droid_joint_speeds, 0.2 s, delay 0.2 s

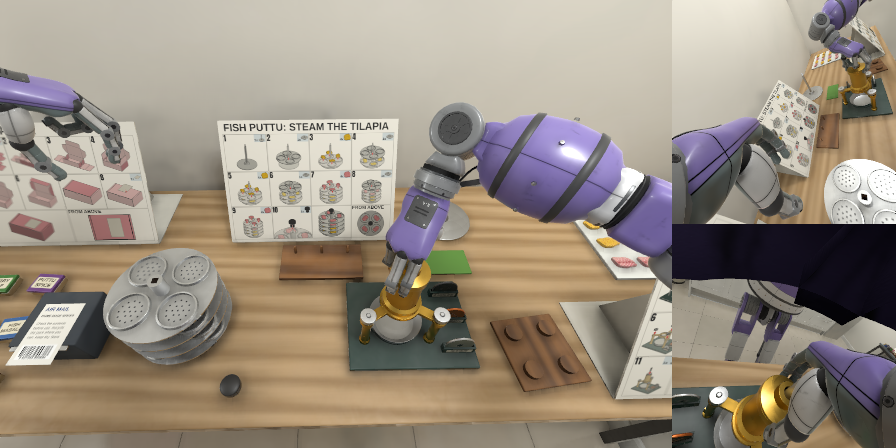R joints 75 39 -72 92 108 -95 -94, 369 -120 204, 0 0 -100, -83 56 0, 62, tips 15 8 124, 24 85 126, 7 84 125, -10 40 66. L joints 103 77 -83 92 113 -70 -37, 449 356 364, 0 0 -100, -64 77 0, 52, tips 15 -13 125, 24 -80 125, 6 -80 125, -10 -40 66. Torso joints 527. Base. Head 0 48. Camera 98 1 622, 67 0 -74, 0 -100 0

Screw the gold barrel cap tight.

[-0.34, 0.59, 0.28, 0.61, -0.12, 1.03, 1.45, 0.53, 0.011, 0.105, -0.015, -0.004, -0.054, 0.001, 0.004, -0.047, -0.008, 0.003, -0.002, -0.013, 0.01, 0.02, 0.00, 0.03, -0.01, 0.00, 0.02, 0.46, 0.000, 0.000, 0.000, 0.000, 0.000, 0.000, 0.000, 0.000, 0.000, 0.000, 0.000, 0.000, 0.000, 0.000, 0.000, 0.00, 0.00, 0.00]
